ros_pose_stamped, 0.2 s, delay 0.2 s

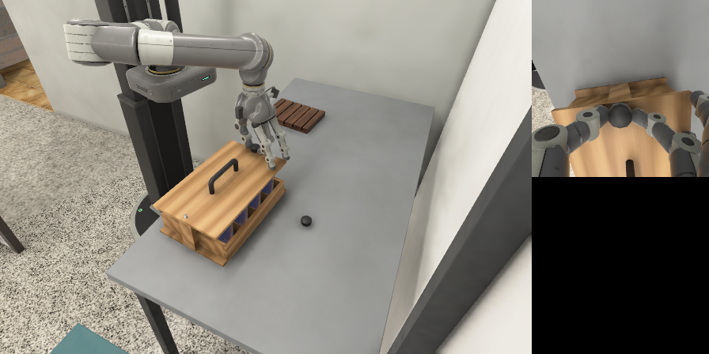R 556 -67 141, 0 0 -100, 100 -4 0, 27, tips 0 -26 176, 30 97 175, 0 23 178, -30 97 175. Base. Camera 1117 -679 741, -49 57 -66, 76 65 0
pose: {position: {x: 0.5563, y: -0.0672, z: 0.1412}, orientation: {x: 0.722, y: 0.691, z: 0.000, w: 0.001}}
gripper: {position: 0.0265}
thumb: {thumb_x: 0.0000, thumb_y: -0.0264, thumb_z: 0.1759}
index: {index_x: 0.0303, index_y: 0.0966, index_z: 0.1750}
middle: {middle_x: 0.0000, middle_y: 0.0234, middle_z: 0.1779}
ring: {ring_x: -0.0303, ring_y: 0.0966, ring_z: 0.1754}
base: {forward: 0.0000, left: 0.0000, turn_left: 0.000}

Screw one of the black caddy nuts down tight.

pose: {position: {x: 0.5560, y: -0.0672, z: 0.1414}, orientation: {x: 0.912, y: 0.410, z: 0.000, w: 0.001}}
gripper: {position: 0.0117}
thumb: {thumb_x: 0.0000, thumb_y: -0.0243, thumb_z: 0.1749}
index: {index_x: 0.0303, index_y: 0.0986, index_z: 0.1740}
middle: {middle_x: 0.0000, middle_y: 0.0207, middle_z: 0.1769}
ring: {ring_x: -0.0303, ring_y: 0.0986, ring_z: 0.1744}
